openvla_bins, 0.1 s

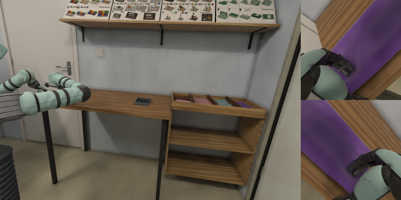R -614 9 1086, -6 98 21, 15 -20 97, 53, tips 13 7 105, 18 72 105, 3 72 105. L -808 -8 1110, -7 98 21, -14 20 -97, 52, tips 13 -7 104, 18 -72 105, 4 -72 105. Base. Camera 1158, 6 -96 -27

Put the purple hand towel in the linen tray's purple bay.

128 129 126 135 129 127 164 128 128 128 128 128 128 129 128 128 127 129 126 135 129 128 164 128 128 128 128 128 128 128 128 128 128 128 128
